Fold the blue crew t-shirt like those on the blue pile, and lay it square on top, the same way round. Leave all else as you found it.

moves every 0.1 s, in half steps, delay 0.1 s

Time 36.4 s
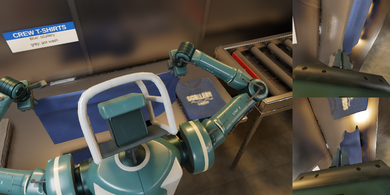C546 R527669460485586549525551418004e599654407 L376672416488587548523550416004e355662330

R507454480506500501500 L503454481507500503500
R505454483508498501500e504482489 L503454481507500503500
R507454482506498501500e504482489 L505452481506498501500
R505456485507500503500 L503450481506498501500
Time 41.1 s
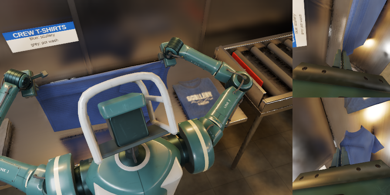C546 R516676490482579558524561424004e588654417 L366679444485580557521559422004e358664344

R490526534 L486526535
R490526534 L486526535
R490528534 L488526535
R488528537 L488526535
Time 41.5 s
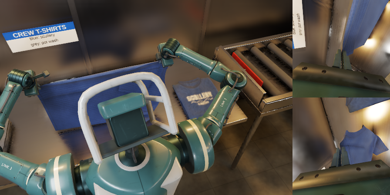C546 R514682497482579558524561424004e584656421 L363685451485580558521559422004e359666349

R487528539 L488526537
R487526539 L488528537
R486524537 L486526535
R486524537 L486526533
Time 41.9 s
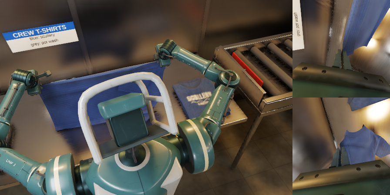C546 R511688505482579558524561424004e579658424 L361691459485580557521559422004e362668355

R488524535 L488526535
R490526534 L486528535
R488526537 L486526535
R488526535 L485524531
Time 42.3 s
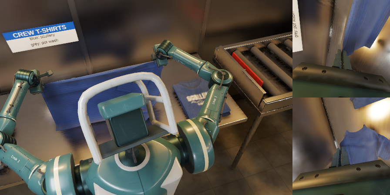C546 R508693512482579558524561425004e573660428 L358697467485580557521559422004e365670361

R487524531 L487520529
R491520526 L489518527
R493516520 L492516524
R497510515 L495512517
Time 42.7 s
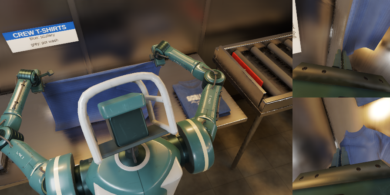C546 R506698519482579558524561425004e567662430 L355702473485580558521560423004e369671367

R496506511 L496506511
R499502506
hold
L500500498
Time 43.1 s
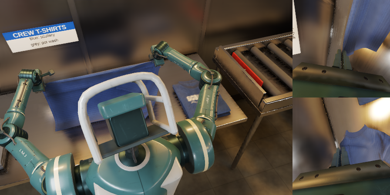C546 R505700522482579558524561425004e565663431 L355703476485580558521560423004e371672370

hold
hold
hold
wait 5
R503500495 L501500496
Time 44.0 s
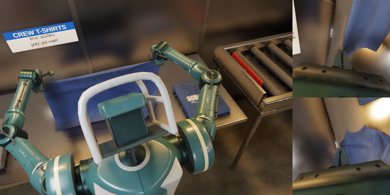C546 R505700522482579558524561425004e565663431 L355704476485580558521560423004e371672370

R506500487 L502500489
R509502480 L505502481e484496479
R509504474500502500500 L507504474
R511508472 L509508470
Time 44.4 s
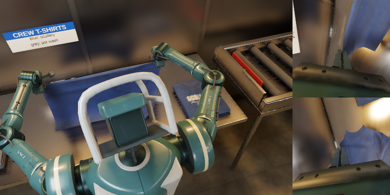C546 R506700519482579558524561425004e568663430 L356704473484580558521560423004e369672367

R513510469e528496489 L511512470
R512512467e530496486 L509510472
R512512467 L509510474
R510516468 L507514474500502500500
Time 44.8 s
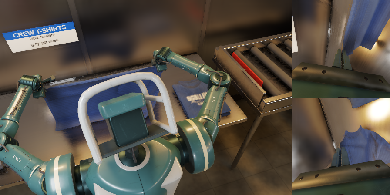C546 R508703512482579559523561424004e574663428 L358706467484580558521560423004e365673361

R511518470 L507518474
R507520472 L505520475
R508522476 L505524475
R508528476 L508528476
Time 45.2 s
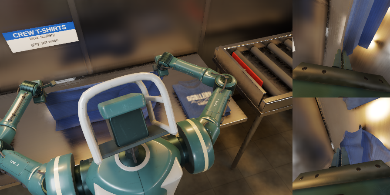C546 R510706506482579559523561425004e579664425 L359710462485580558521560423004e362675355

R510532476 L510530478
R510530478500502500500 L510530478
R508530478 L508528478
R508530476 L508528476
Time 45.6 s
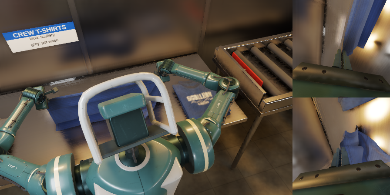C546 R512713501482579559523561424004e583666423 L361716457485580558521560423004e361677350

R508530476 L508530476
R508528476 L508528476
R510528478 L506526477
R512528477 L507526474
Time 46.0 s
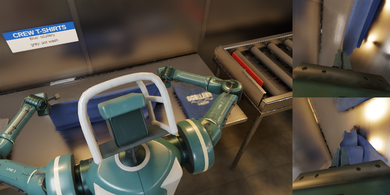C546 R513719496482579559523561424004e586669421 L363722452485580558521560423004e359679346

R512528475 L507528474
R512528475 L506528477
R510526476 L504528477
R510528476 L504526477
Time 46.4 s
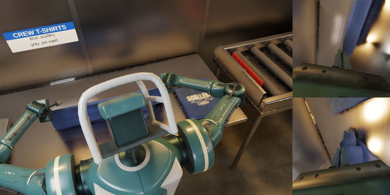C546 R516725491482579559523561424004e589671418 L364728447485580558521560423004e358681341

R510526476 L504526477
R508526476 L506526479
R506526477 L508526478
R506524479 L509524480
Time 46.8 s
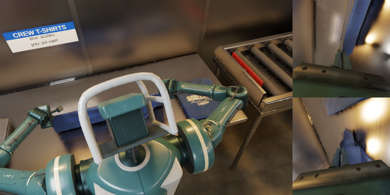C546 R517731485482579559523561424004e592673416 L366734442485580558521560423004e357682337

R507522482e505500495 L505522483
R508516486 L503516485
R504512491 L502512487
R503508495500502498500
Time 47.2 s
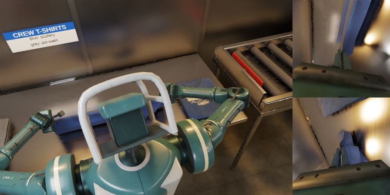C546 R518735482482579559523561424004e593673415 L367738438485580558521560423004e357683334

hold
hold
hold
hold
